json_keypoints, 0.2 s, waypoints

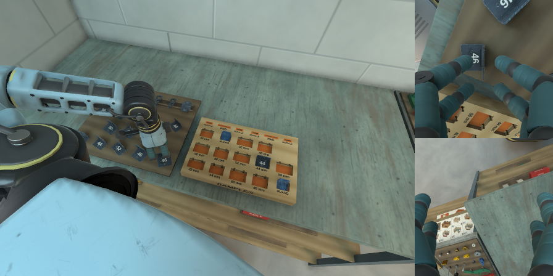R 333 -370 323, 0 0 -100, 0 100 0, 112, tips 19 -66 131, 19 66 131, -19 66 131, -19 -66 131. L 279 348 71, 5 4 -100, 66 75 6, 22, tips 19 19 130, 19 -19 131, -19 -19 131, -19 20 131. Base. Head 36 56. Camera 109 42 601, 45 33 -83, 59 -81 0
{"right": {"points": [333.0, -370.4, 442.8, 332.7, -436.3, 322.9, 332.7, -304.6, 322.8], "thumb": [18.6, -65.9, 131.1], "index": [18.6, 65.7, 131.2], "middle": [-18.6, 65.7, 131.2], "ring": [-18.6, -65.7, 131.2]}, "left": {"points": [273.5, 342.8, 191.2, 293.0, 363.5, 72.7, 265.1, 331.6, 70.1], "thumb": [18.5, 19.4, 130.5], "index": [18.6, -19.3, 131.0], "middle": [-18.6, -19.1, 130.6], "ring": [-18.6, 19.7, 130.7]}, "base": [0.0, 0.0, 0.000], "head": [0.628, 0.976]}

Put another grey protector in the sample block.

{"right": {"points": [332.9, -371.0, 442.7, 332.7, -437.1, 322.8, 332.7, -305.4, 322.5], "thumb": [18.6, -65.8, 131.2]}, "left": {"points": [274.8, 342.0, 178.5, 291.4, 360.2, 59.8, 268.6, 334.5, 57.6], "thumb": [18.5, 15.4, 130.5], "index": [18.6, -14.3, 131.0], "middle": [-18.6, -15.1, 130.6], "ring": [-18.6, 15.7, 130.7]}, "base": [-0.1, 0.0, 0.000], "head": [0.619, 0.975]}
